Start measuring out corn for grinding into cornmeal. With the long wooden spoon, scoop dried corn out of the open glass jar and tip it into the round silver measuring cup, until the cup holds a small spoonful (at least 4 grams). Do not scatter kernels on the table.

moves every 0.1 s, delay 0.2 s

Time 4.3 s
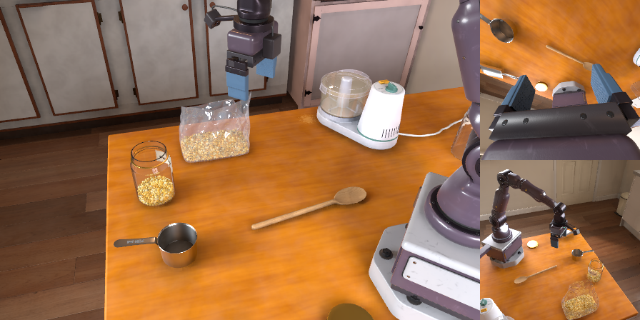C539 R509591419500600500551500586094e570520381

hold
R497502500501500501500
R492504500502499503500
R484509501503498506500
R475515502505497509500
R466521502507497513500
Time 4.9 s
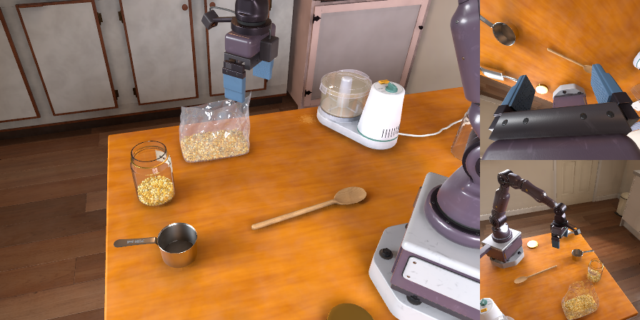C539 R507592419497600502550500586094e570520381

R459525503508496515500
R455528504509496516500
R453528504509496517500
R452529504509496518500
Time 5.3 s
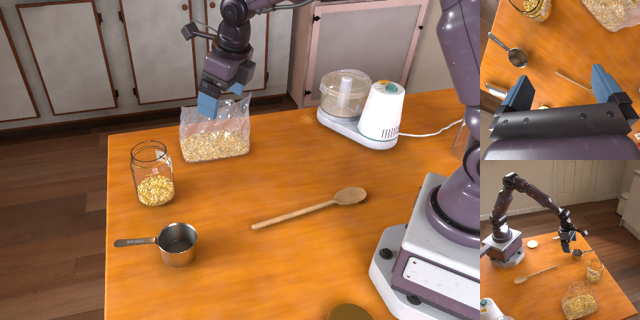C539 R491602420478597512546500589094e564523382

R451531505508497518500
R454532504507497516500
R458531505506498514500
R463528505505499511500
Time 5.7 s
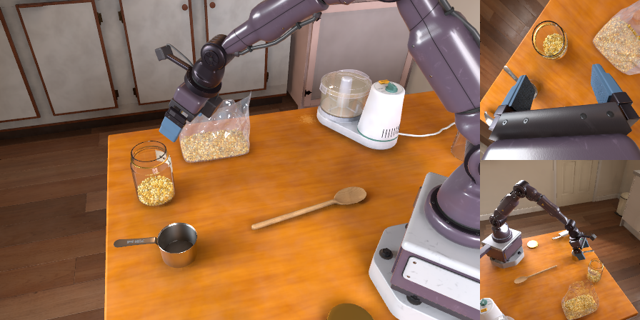C539 R470615422453586521541500591094e553531386

R469524506503499507500
R478517506502499504500
R486510505
R493505503
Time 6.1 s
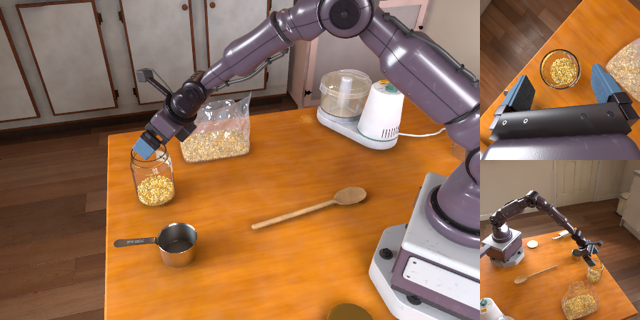C539 R455627425442578525539500592094e541544388

R497502501
hold
hold
hold
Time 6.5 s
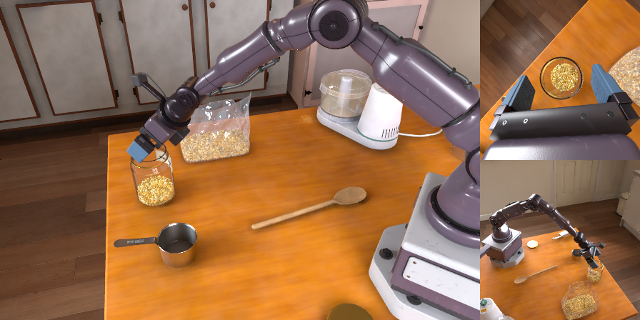C539 R452629426441577525539500592094e538548389

R499502501
R497504502
R495507502
R494509502
R494510503
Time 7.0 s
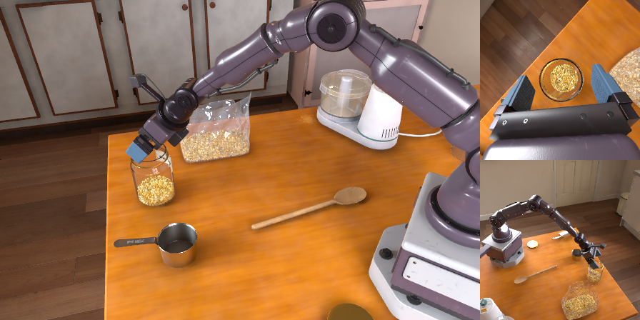C539 R451630426441577525539500592094e538549390

R494510503
R496507502
R498503500
R499501500
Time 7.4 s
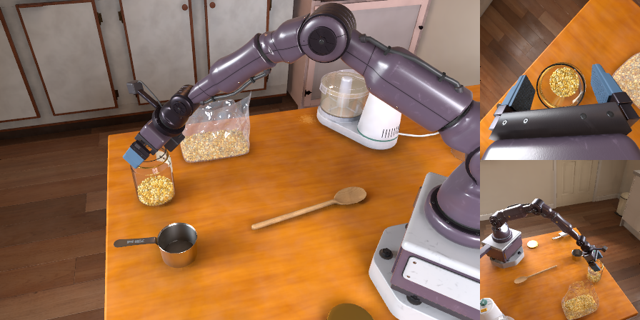C539 R449634427441577525539500592094e535554391

hold
hold
R500500500500500501460
R500500500500500501460
R500500500500500500460
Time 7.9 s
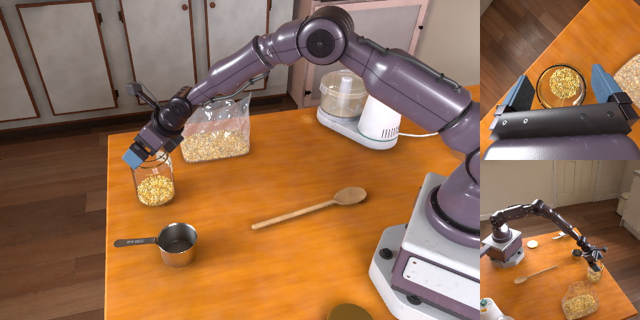C539 R448635427441577525539500592094e535555391

R501500500500500499460
R501500500500500499490
R501500501500500500490
R500500501500500500490
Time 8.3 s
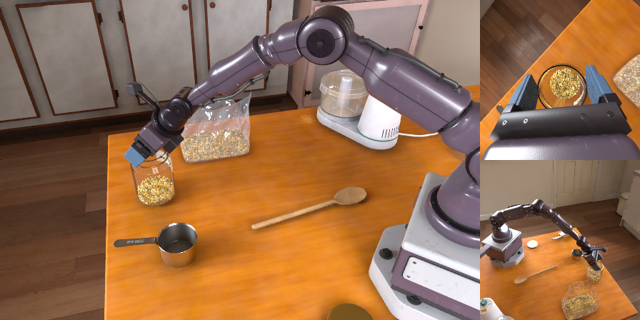C539 R448635427441576525539500592078e535555391

hold
hold
hold
hold
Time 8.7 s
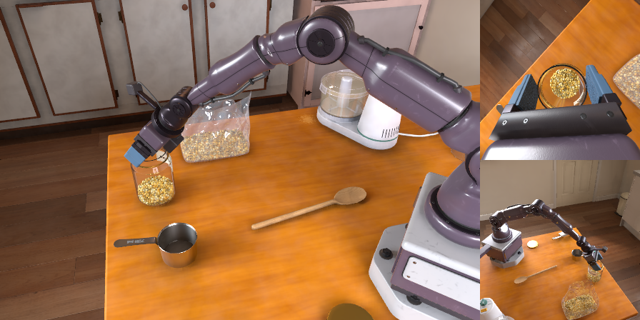C539 R448635427441577525539500592078e535555391

R501498500
R503495499
R507492495
R513489491
R521488487
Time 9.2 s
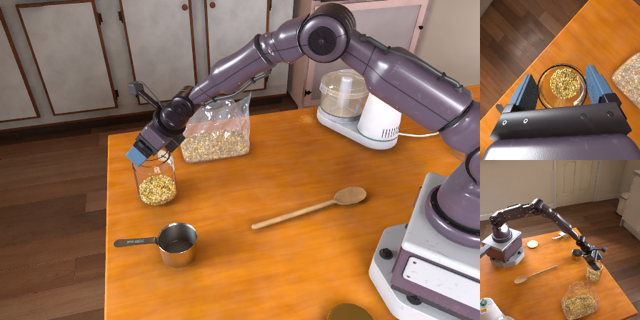C539 R450634427441577525539500592078e535554391

R527490484500499500500
R532496481
R534501481
R529504484500499500500
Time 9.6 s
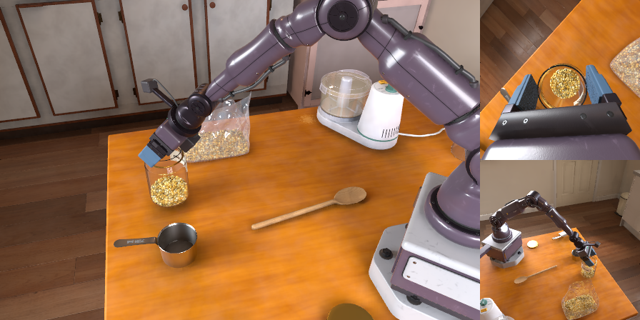C539 R460630421440576525538500592078e540545388

R522506488
R514508493
R508508496
R504506498
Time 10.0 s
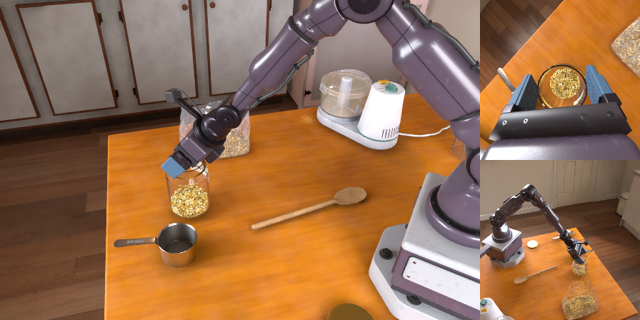C539 R471632414440576524537500593078e545538384

R501503499
hold
hold
hold
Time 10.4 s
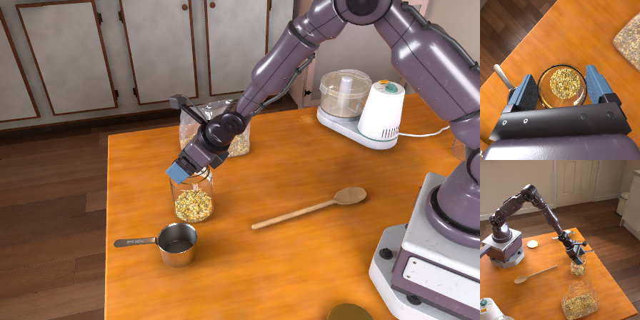C539 R472635414440576524537500593078e544538384

hold
R500501500499500500516
hold
hold
hold
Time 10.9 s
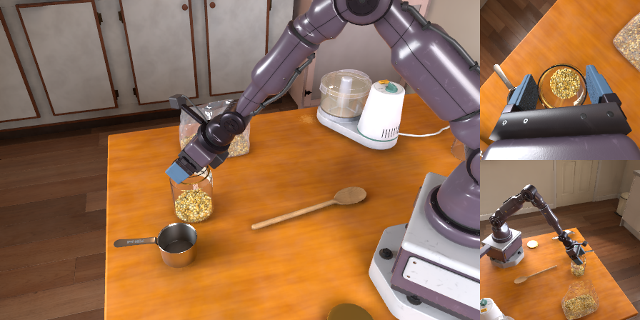C539 R472635414440576524537500593084e545538384

R501498500
R502495499
R505490498
R510485496500500499500
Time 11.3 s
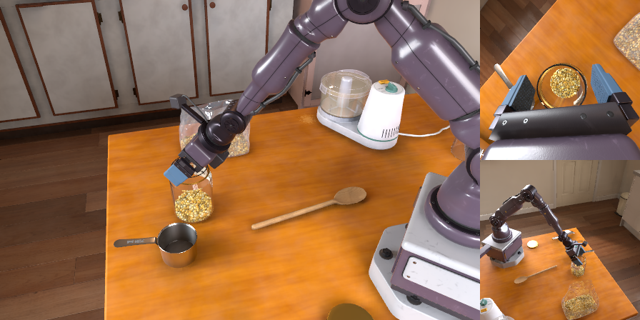C539 R473634414440576524537500593094e545538385

R517484495499500496500
R526489495497501492500
R536497496495504489500
R544507497492508485500
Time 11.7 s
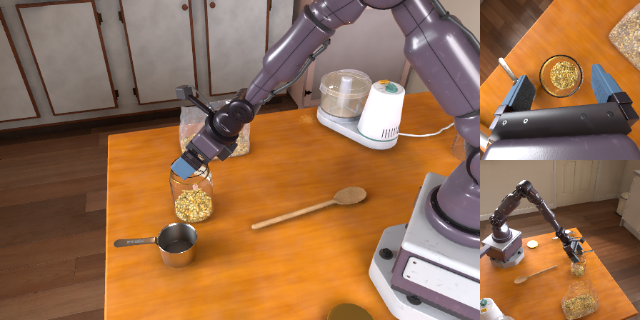C539 R479628412443579523538500593094e550533383

R545513498489514485500
R541514498487520488500
R533513497486525492500
R525510498487529495500
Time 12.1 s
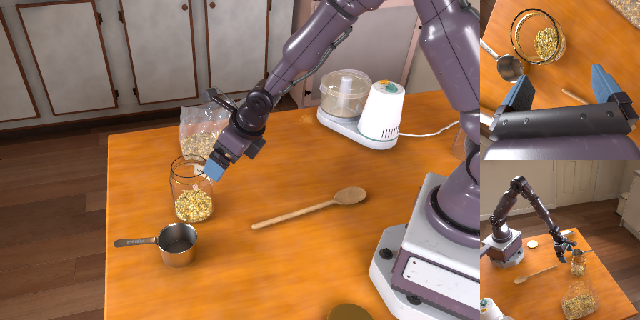C539 R497631411464591519552503585094e556527381

R520509498488532497500
R519509498489533499500
R519509498490533499500
R517509498491533499500
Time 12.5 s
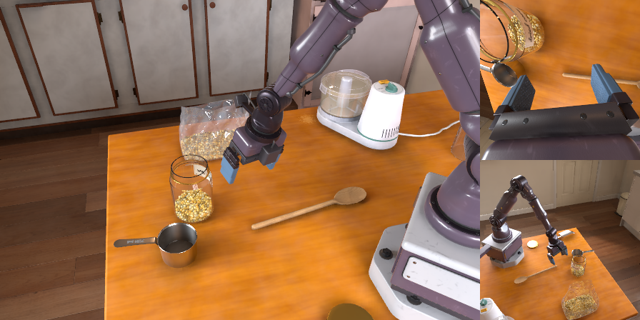C539 R508636410477596513584513552094e556527380

R517509498492533499500
R517509498492533499500
R518509498493533499500
R518510498493533499500
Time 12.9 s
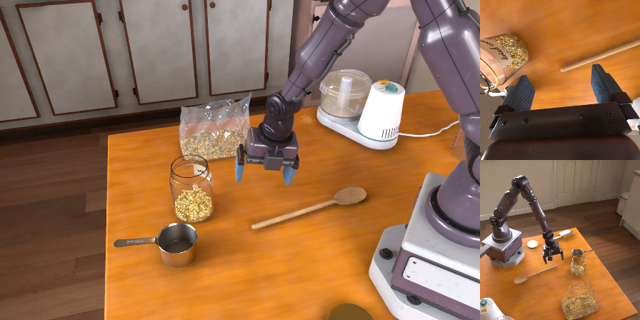C539 R516640409484598510599516502094e554528378

R518510498494533498500
R517511498494534498500
R516512498494534497500
R517514498495534497500
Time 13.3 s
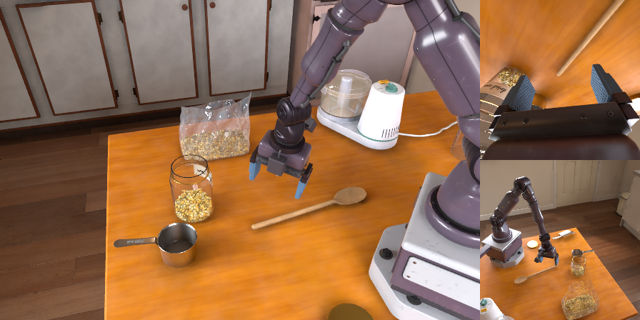C539 R523644408490599507587512452094e552529378

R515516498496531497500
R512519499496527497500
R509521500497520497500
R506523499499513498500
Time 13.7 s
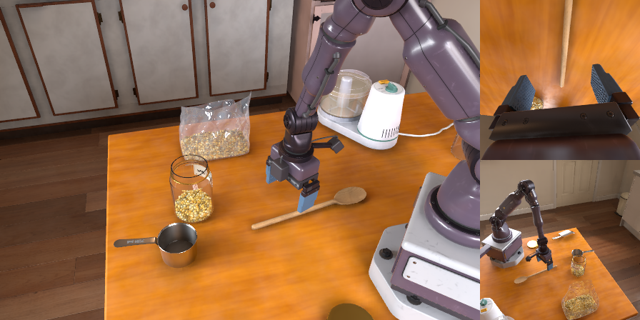C539 R530651407497600502554503416094e548533378

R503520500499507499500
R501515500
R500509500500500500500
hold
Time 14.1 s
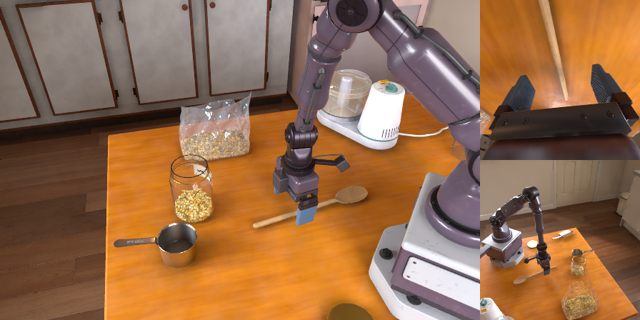C539 R532660407500600500538500407094e543540383

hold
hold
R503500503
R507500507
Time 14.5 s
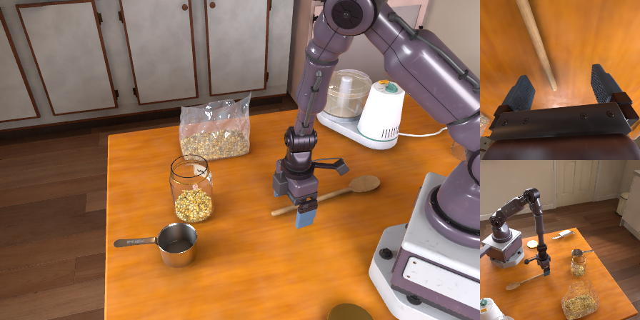C539 R532661407500600500538500408094e542541384

R512500511
R517500515
R519503516500499500500
R518506515
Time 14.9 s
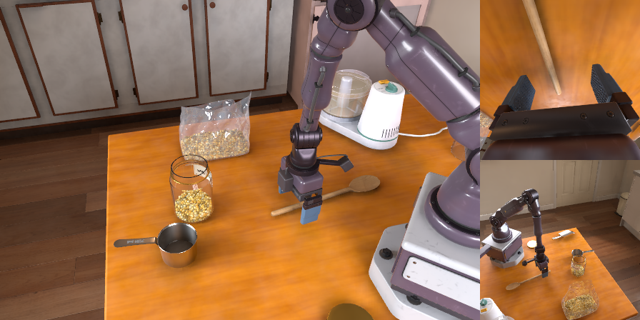C539 R536661411500600500538500408094e543541388

R513509511
R508511507
R504510504
R501508501
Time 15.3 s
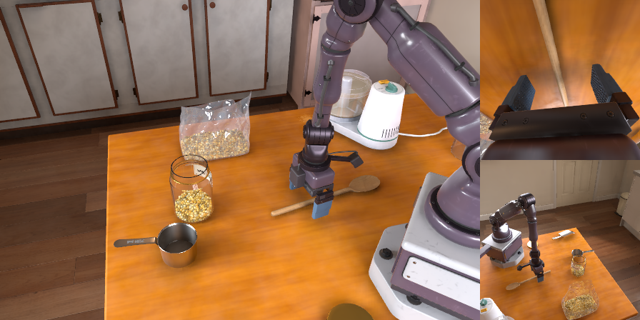C539 R543664416500600500539500408094e548542397

R500504500
R500502500
hold
hold
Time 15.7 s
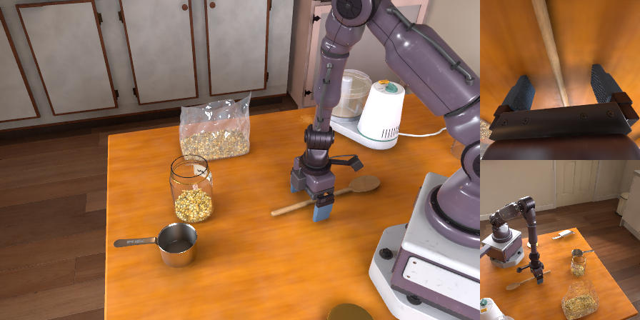C539 R544667417500600500539500408094e548545401

hold
R500499500500500500460
R500499500500500500460
R500499500500500500460
R500499500500500500460
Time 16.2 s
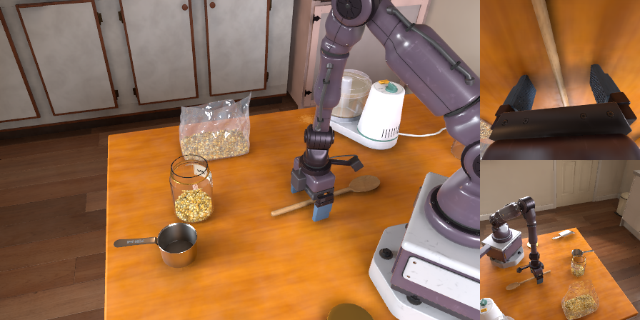C539 R543667417500600500539500408080e548545401

R500500500500500500460
R500500500500500500470
hold
hold
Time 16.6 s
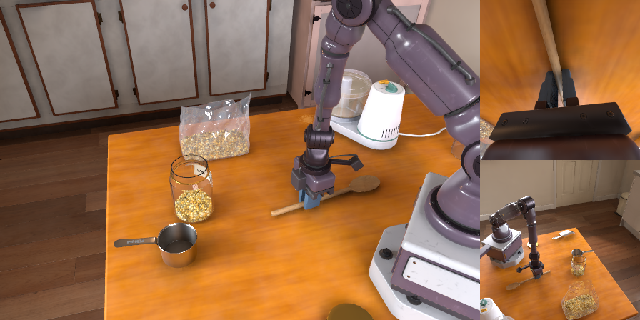C539 R543667417500600500539500408011e548545401

R500497500
R499493500
R497486499500499501500
R493478498500498503500
R487470497499496507500
